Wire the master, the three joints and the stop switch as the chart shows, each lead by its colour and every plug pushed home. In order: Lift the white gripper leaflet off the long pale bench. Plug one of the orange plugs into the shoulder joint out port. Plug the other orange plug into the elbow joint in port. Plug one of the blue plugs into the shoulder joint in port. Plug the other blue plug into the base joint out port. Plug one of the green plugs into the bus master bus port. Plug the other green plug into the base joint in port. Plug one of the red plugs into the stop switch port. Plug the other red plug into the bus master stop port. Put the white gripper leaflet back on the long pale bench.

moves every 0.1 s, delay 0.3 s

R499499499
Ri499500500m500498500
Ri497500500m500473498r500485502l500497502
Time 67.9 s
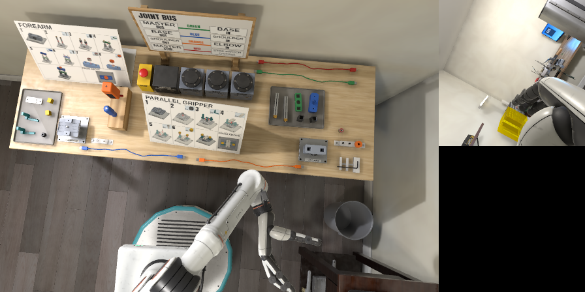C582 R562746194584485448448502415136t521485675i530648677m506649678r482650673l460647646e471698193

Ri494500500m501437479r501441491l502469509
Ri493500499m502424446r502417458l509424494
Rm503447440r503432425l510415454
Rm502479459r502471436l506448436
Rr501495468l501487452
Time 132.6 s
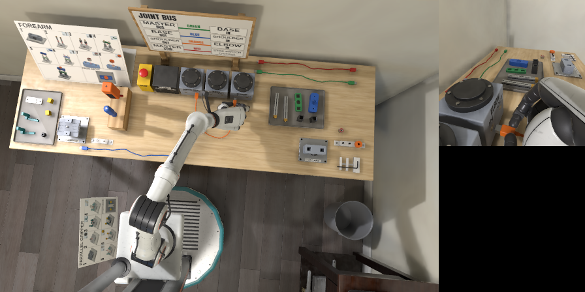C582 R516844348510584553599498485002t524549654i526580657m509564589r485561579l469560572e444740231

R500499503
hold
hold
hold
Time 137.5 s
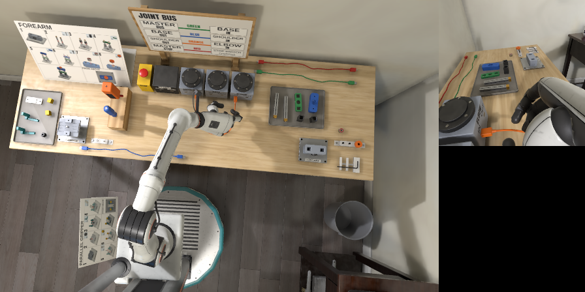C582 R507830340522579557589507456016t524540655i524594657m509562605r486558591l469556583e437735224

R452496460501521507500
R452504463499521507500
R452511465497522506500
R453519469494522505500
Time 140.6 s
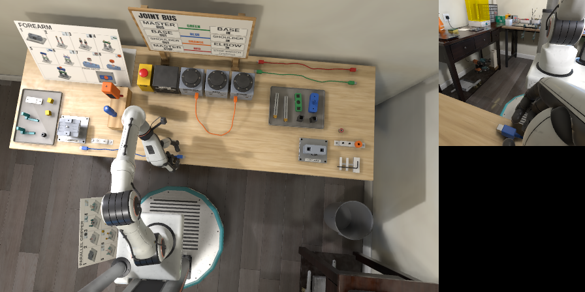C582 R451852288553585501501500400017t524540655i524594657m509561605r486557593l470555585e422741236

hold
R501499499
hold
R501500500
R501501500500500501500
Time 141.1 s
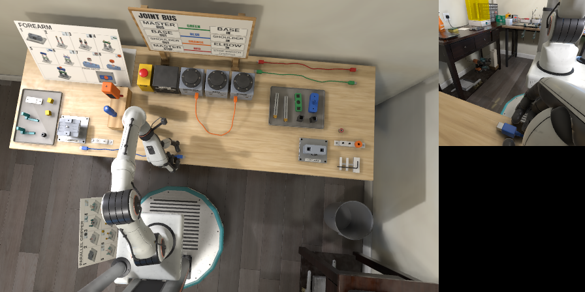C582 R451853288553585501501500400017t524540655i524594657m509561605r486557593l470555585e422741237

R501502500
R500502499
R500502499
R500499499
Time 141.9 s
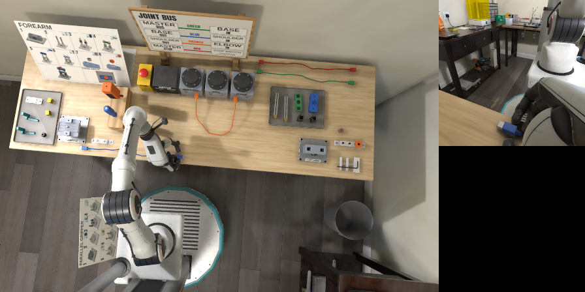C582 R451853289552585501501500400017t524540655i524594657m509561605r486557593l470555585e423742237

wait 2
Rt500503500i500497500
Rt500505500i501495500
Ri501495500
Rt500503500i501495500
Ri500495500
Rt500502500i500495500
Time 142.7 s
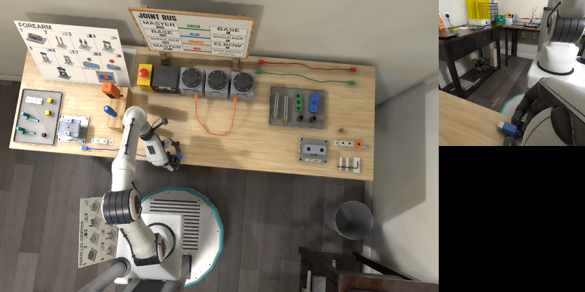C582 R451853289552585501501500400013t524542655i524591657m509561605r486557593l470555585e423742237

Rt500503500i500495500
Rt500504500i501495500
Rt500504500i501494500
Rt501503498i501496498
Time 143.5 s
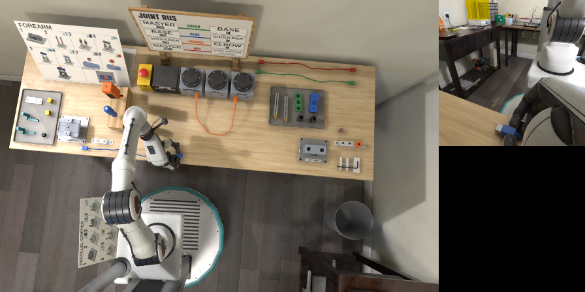C582 R451853289552585501501500400002t525548655i526581657m509561605r486557593l470555585e423742237

Rm500500495r500501496
Rm500500496r500501496l500501497
Ri505478486m500500496r500501496l500501497
R500498500m500500496r500501496l500501497
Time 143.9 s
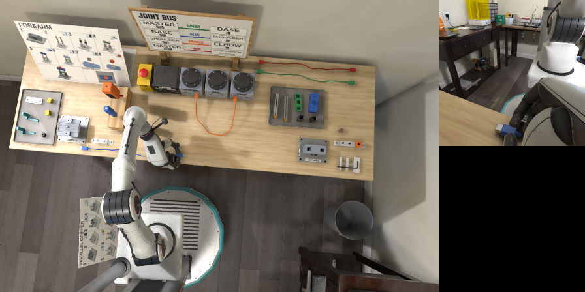C582 R451853289552585501501500400000t524549654i526581657m509561598r486557588l470557579e423742237

R498492500500498500500
R496486500500495500500m500501497r500501497l500501497
R494479500501492499500
R492475501502490499500m500502498r499502498l500501498
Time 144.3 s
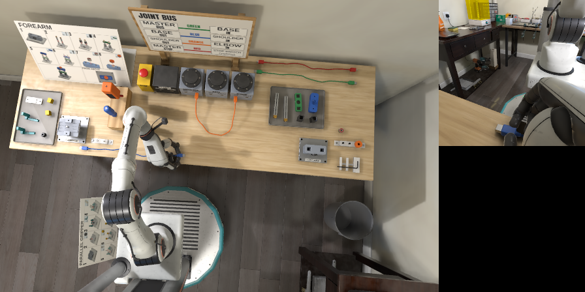C582 R451853289552585501501500400000t524549654i526581657m509561594r486558583l469558576e423742237

R488472502502488499500
R484470502501487499500
R480465503501485499500
R477459504502482498500
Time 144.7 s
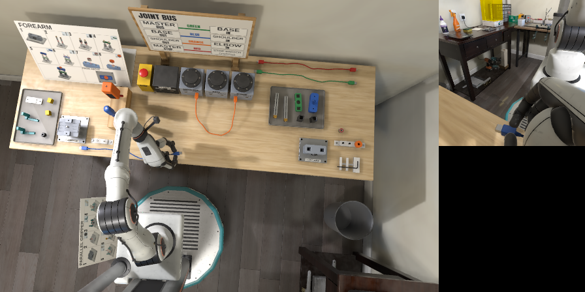C582 R448843290552585510515502401001t524549654i526581657m509563590r486560580l469559573e421738230

R475453504503480497500
R472449505503479497500
R468447506503478497500
R464447507504477496500
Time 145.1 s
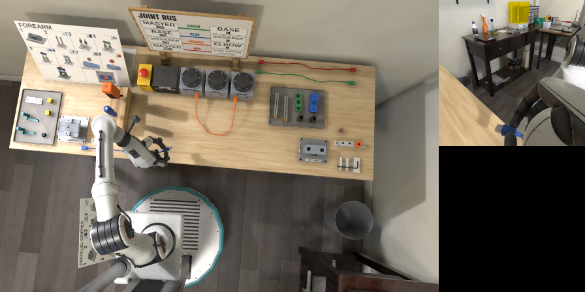C582 R438827292549584525540504409001t524549654i526581657m509563590r485560580l469559572e419733217

R460448508504478496500
R458452509503479496500
R455453510503479495500
R454455510503481494500
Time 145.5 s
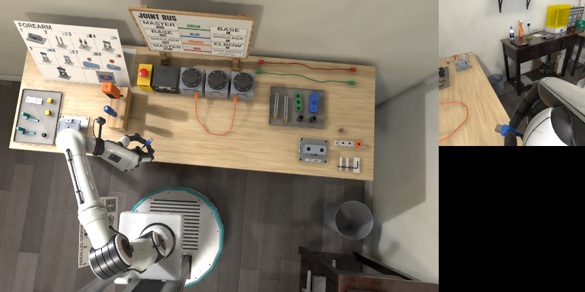C582 R425806296541580543566506425001t524549654i526581657m509563590r485560580l469559572e421729202

R452456510503482495500
R451458511503483495500
R450459511504484495500
R449460512504486496500
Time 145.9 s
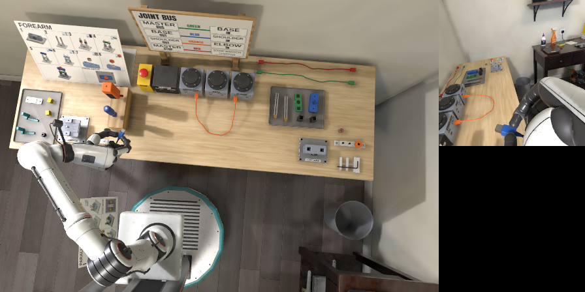C582 R402783301530576558588502452001t524549654i526581657m509563590r485560580l469559572e421729198

R449460513504487496500
R452461514505489496500
R467463513505491498500
R486465513504492499500
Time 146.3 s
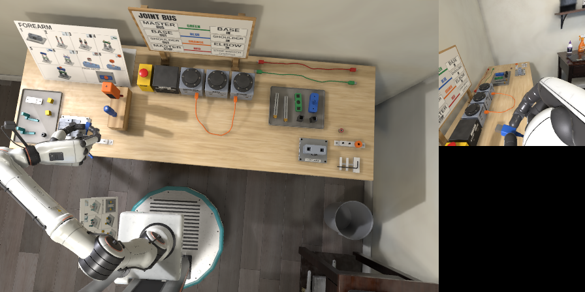C582 R379765306521572567596498473001t524549654i526581657m509563590r485560580l469559572e414730202

R499466512504493500500
R504467511503495500500
R507467511503495499500
R511469511503496499500
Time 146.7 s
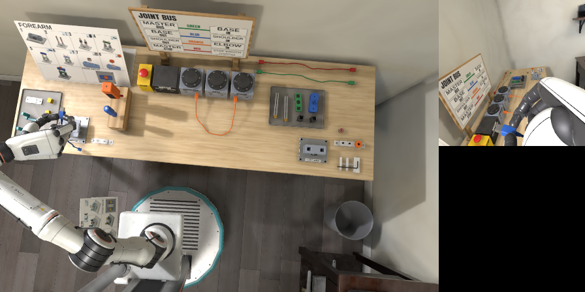C582 R367749312515568572599495485001t524549654i526581657m509563590r485560580l469559572e406732207

R528472510502497499500
R547476510500497499500
R561481508499497500500
R566487505499498500500
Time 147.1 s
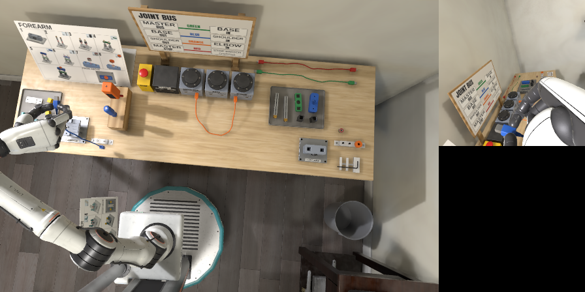C582 R371736317511566575599494491001t524549654i526581657m509563590r485560580l469559572e407732207

R567490504499499500500
R568491504
R569494504
R569497503499500500500
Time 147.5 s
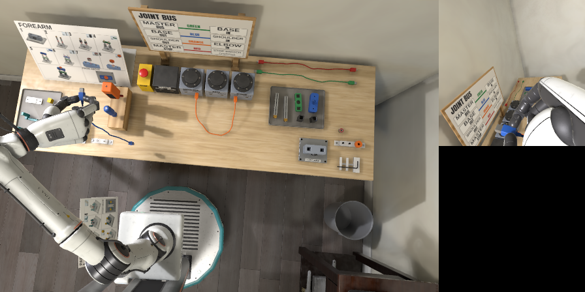C582 R396729321508567574600494495001t524549654i526581657m509563590r485560580l469559572e419729200

R570500502
R570502502
R569504501500502500500
R569506501500503500500
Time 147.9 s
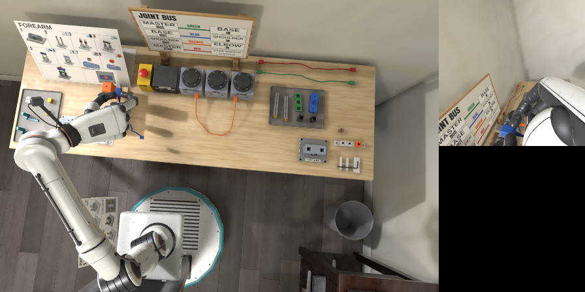C582 R426727324506568573600495497001t524549654i526581657m509563590r485560580l469559572e428728189

R568506501501503500500
R568508501502503500500
R568509499502504500500
R566511498502504500500
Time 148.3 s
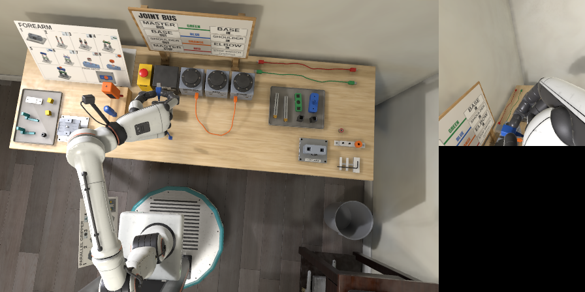C582 R456729325506569573600496496001t524549654i526581657m509563590r485560580l469559572e429729181

R561511498502503500500
R557511497502503500500
R553512497503503499500
R549512497
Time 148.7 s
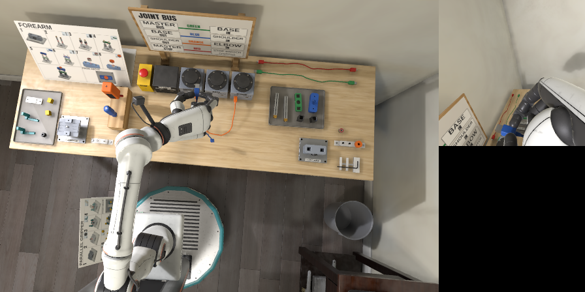C582 R484732326506567574600498493001t524549654i526581657m509563590r485560580l469559572e426729181

R542511497502502499500
R536511496
R530512496501502500500
R525512496
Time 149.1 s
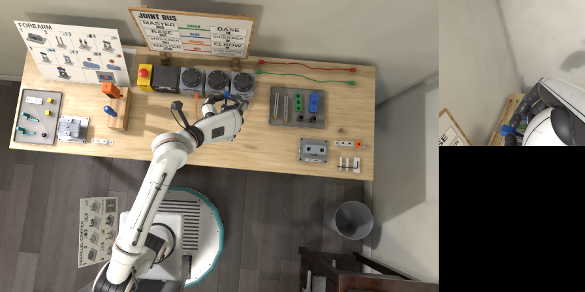C582 R506737325508564576600498492001t524549654i526581657m509563590r485560580l469559572e425728185

R520511497
R515510497501501499500
R510508498
R505506499
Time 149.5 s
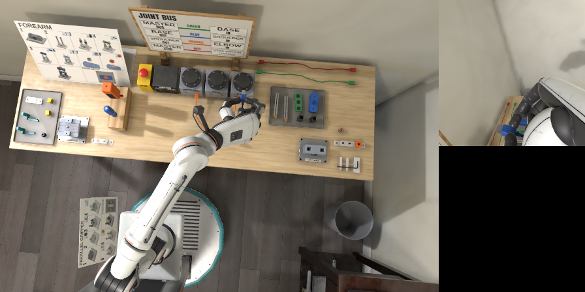C582 R518741324508563577600498491001t524549654i526581657m509563590r485560580l469559572e426728188

R502503499
hold
hold
hold
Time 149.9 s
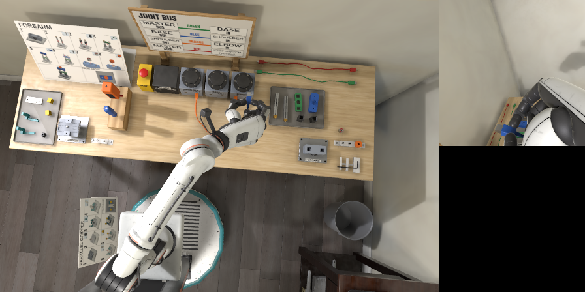C582 R523745324509563578600498491001t524549654i526581657m509563590r485560580l469559572e427728189

hold
hold
R499500500
hold
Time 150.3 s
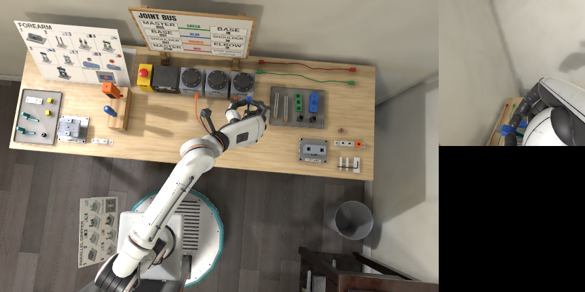C582 R523745324509563577599497490001t524549654i526581657m509563590r485560580l469559572e427728189

hold
R499499499
Rt504522489m500501499r500501499
hold
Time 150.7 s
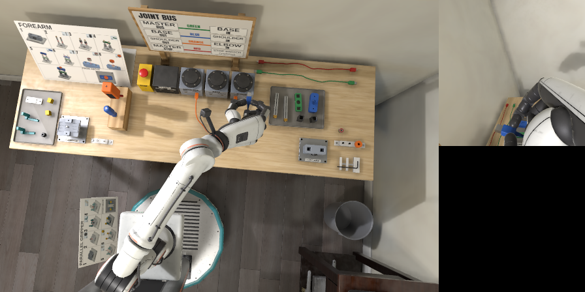C582 R523745324509563577599497490001t524549654i526581657m509563590r485560580l469559572e427728189

hold
R501501500
R501504499
R501508499
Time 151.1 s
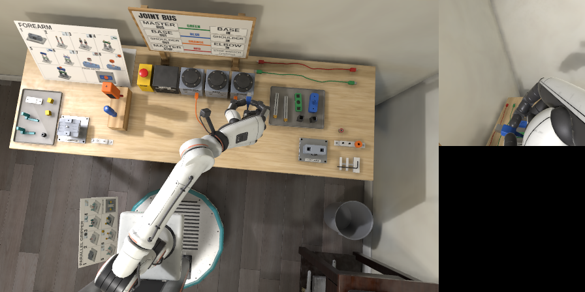C582 R522745324509563577599497490002t524549654i526581657m509564589r486561579l469559572e426728189

R500509499
R497511500499500500500
R492514501498500501500
R489516502497501501500
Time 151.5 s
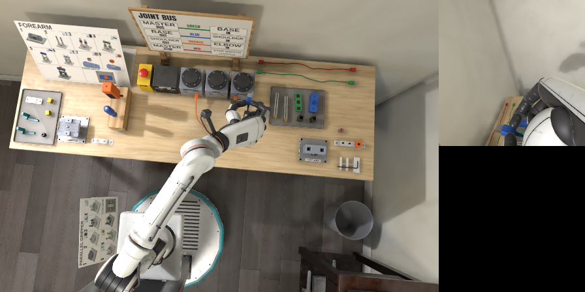C582 R523748324509563577599497490002t524549654i526581657m509564589r486561579l469559572e426728189

R488518502497501501500
R486519502497500501500
R484522503496499501500
R479528504495500501500
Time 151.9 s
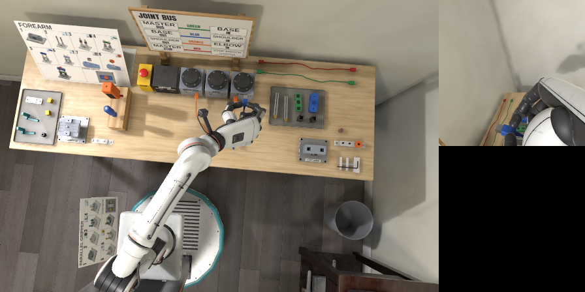C582 R520753324509565576599498490002t524549654i526581657m509564589r486561579l469559572e426728188

R472534505495500502500
R467537505494500502500
R466538505494500502500
R465541506494500502500
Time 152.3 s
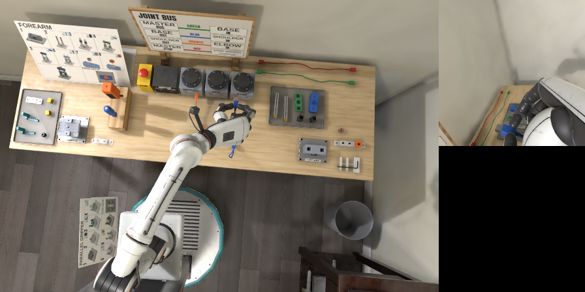C582 R511766325508570571599499489002t525549654i526581657m509564589r486561579l469559572e426728187

R464543505494499502500
R462547506494499501500
R460550507494499501500
R461551509494499501500
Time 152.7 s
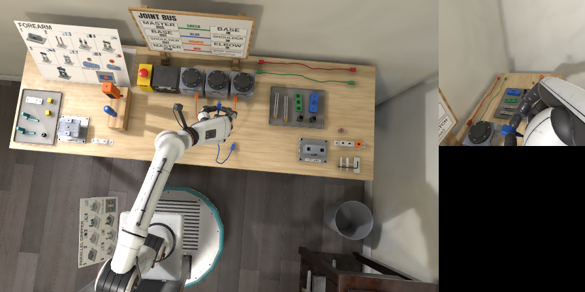C582 R496784327507576565599500489002t525549654i526581657m509564589r486561579l469559572e426728187

R463551511495499501500
R467549511496499500500
R470546511497499500500
R473542510498499500500
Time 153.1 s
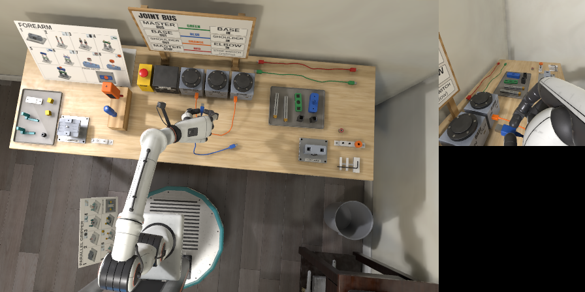C582 R481803330507580559599499489002t525549654i526581657m509564589r486561579l469559572e428728192

R475539509498499500500
R479533508
R483528508499499501500
R488523507
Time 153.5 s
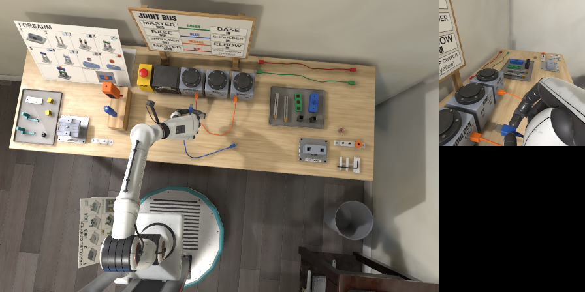C582 R466826335508583555599497490002t525549654i526581657m509564589r486561579l469559572e428729205

R492518507500499500500
R494515506
R495512505
R497507503
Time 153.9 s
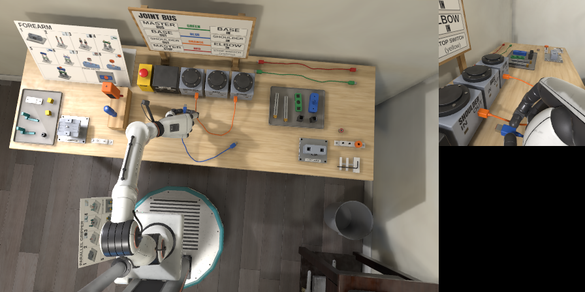C582 R459838339508584554599497490002t525549654i526581657m509564589r486561579l469559572e426732215

hold
hold
hold
hold
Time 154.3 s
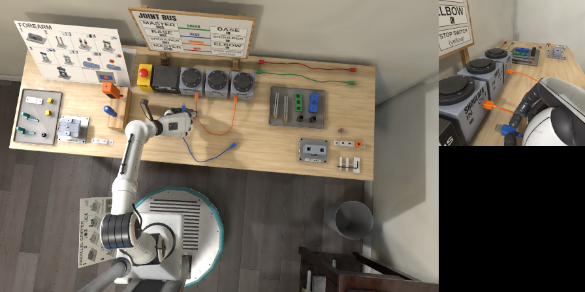C582 R457843341508584554600497491002t525549654i526581657m509564589r486561579l469559572e425733220

R501499499
hold
R501499499
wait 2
R502500511500499500500
R502502522
R502503524500499499500
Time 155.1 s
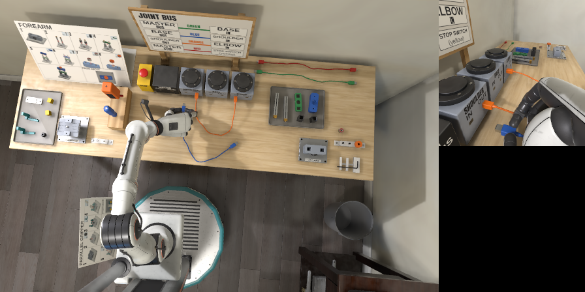C582 R457843341507584554600497491002t525549654i526581657m509564589r486561579l469559572e426733220

R502501518
R502499509
R501498502501499500500
hold
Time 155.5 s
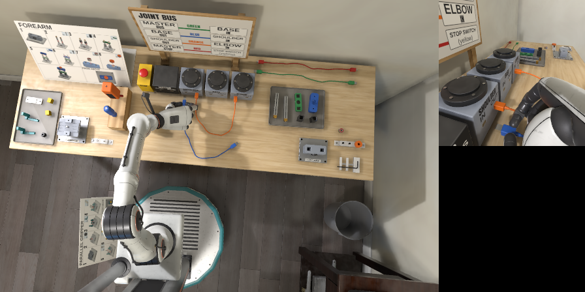C582 R458844348507584554600497492002t525549654i526581657m509564589r486561579l469559572e425736226

hold
R500499504498502500500
R500498507496504500500
R500499507497503501500
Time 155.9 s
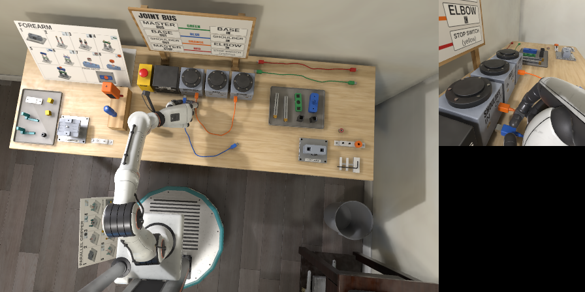C582 R458844351507584554600496493002t525549654i526581657m509564589r486561579l469559572e426736228

R500499505
R501499504500500500500
R501498503
R501499503
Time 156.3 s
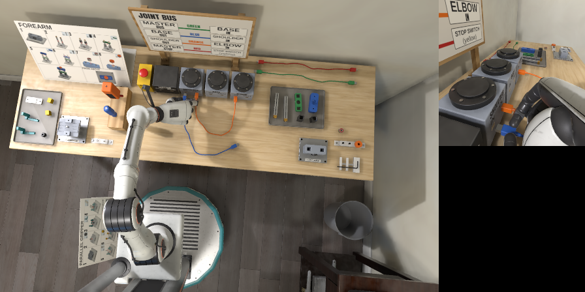C582 R458844353508586550599497489002t525549654i526581657m509564589r486561579l469559572e425738231

R501499503
R501499503
R500498503
hold
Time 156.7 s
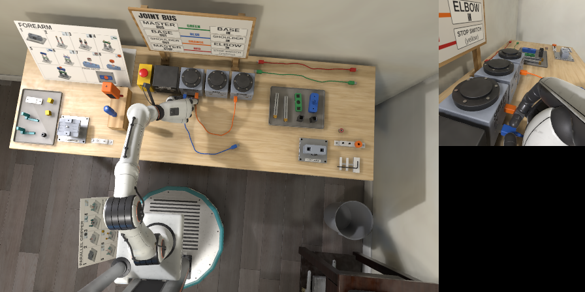C582 R458844355508586550599497489002t525549654i526581657m509564589r486561579l469559572e425739233

hold
R500499501
R500499502500501500500
R500499503
R500500503500501500500
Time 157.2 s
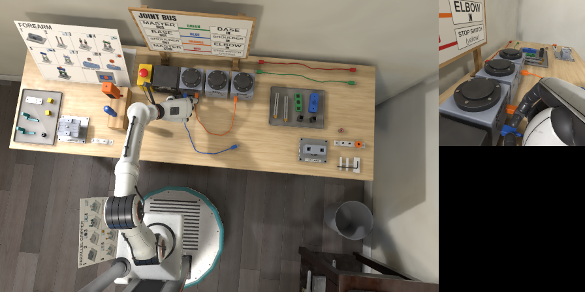C582 R459844356508586550599497489002t525549654i526581657m509564589r486561579l469559572e425739234

R500499503
R500499503
hold
hold
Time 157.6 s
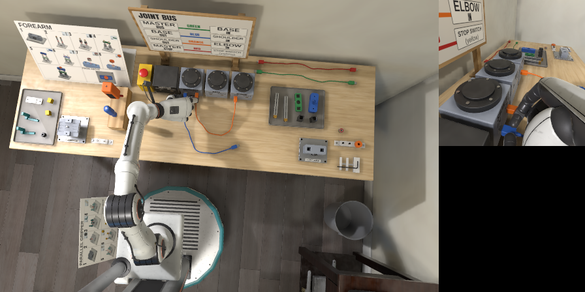C582 R459844357509586550599497487002t525549654i526581657m509564589r486561579l469559572e425740235

R500499500t504520490
R501499499t502515494i503484491
Rt501505498i501494497
R501499499t500499500i500501500
hold
R500499499t500498500i500502500
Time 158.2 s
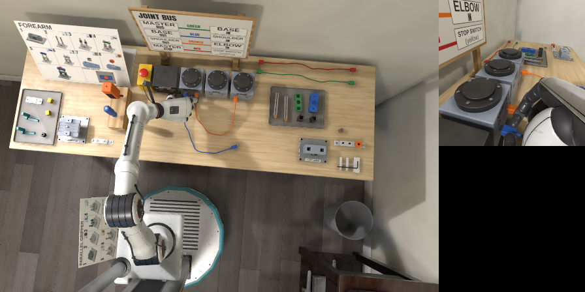C582 R459844357509586550599497488002t525549655i526580657m509564589r486561579l469559572e425740235

Ri500502500
hold
hold
Ri500502500
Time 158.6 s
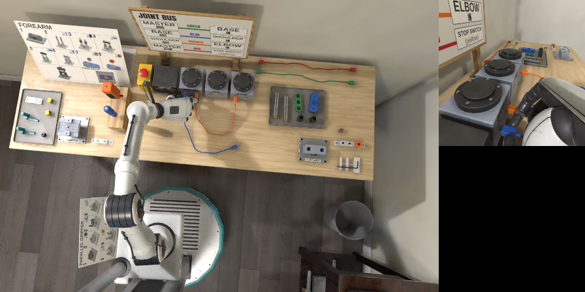C582 R459844357509586550599497488004t525547655i526582657m509564589r486561579l469559572e425740235

R501500495502499500500
R500500491504498500500i499502500
R499501489
R499502490m500499502r501499501l500499501
R499502494t500502500i500501500m500499508r501498506l500498505
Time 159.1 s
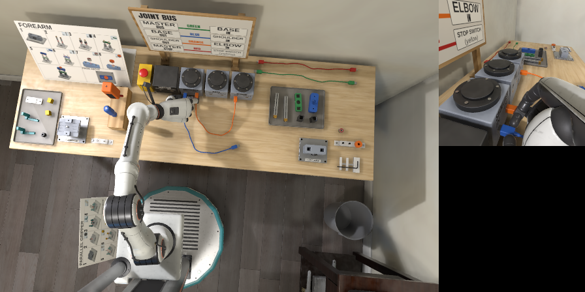C582 R459844356509585552599496488007t525546655i526584657m509564589r486561579l469559572e425739234

Rm500497510r500498505l500498504
Rm499498510r499498509l501498507
Rt499503500i500497500m499500509r499498510l502498509
Rt499505500i500495500
